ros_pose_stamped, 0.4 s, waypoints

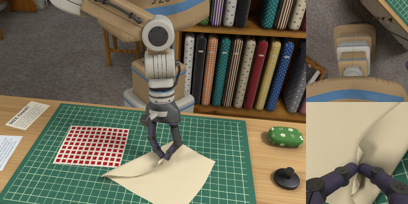R 501 -350 36, 27 -13 -95, -90 -38 -21, 0, tips 0 -7 147, 0 8 147. L 282 -38 358, 0 0 -100, 0 -100 0, 126, tips 0 75 146, 0 -74 147. Camera 899 -666 598, -65 46 -61, 58 81 -1
right_pose: {position: {x: 0.5005, y: -0.3496, z: 0.0361}, orientation: {x: -0.816, y: 0.558, z: -0.151, w: 0.023}}
right_gripper: {position: 0.0000}
right_thumb: {thumb_x: 0.0000, thumb_y: -0.0070, thumb_z: 0.1468}
right_index: {index_x: 0.0000, index_y: 0.0082, index_z: 0.1472}
left_pose: {position: {x: 0.2816, y: -0.0381, z: 0.3576}, orientation: {x: -1.000, y: 0.001, z: 0.001, w: 0.001}}
left_gripper: {position: 0.1261}
left_thumb: {thumb_x: 0.0000, thumb_y: 0.0746, thumb_z: 0.1460}
left_index: {index_x: 0.0000, index_y: -0.0741, index_z: 0.1465}

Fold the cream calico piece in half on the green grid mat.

right_pose: {position: {x: 0.5354, y: -0.3278, z: 0.0359}, orientation: {x: -0.877, y: 0.433, z: -0.208, w: 0.005}}
right_thumb: {thumb_x: 0.0000, thumb_y: 0.0016, thumb_z: 0.1434}
right_index: {index_x: 0.0000, index_y: -0.0034, index_z: 0.1422}
left_pose: {position: {x: 0.2813, y: -0.0381, z: 0.3574}, orientation: {x: -1.000, y: 0.001, z: 0.001, w: 0.001}}
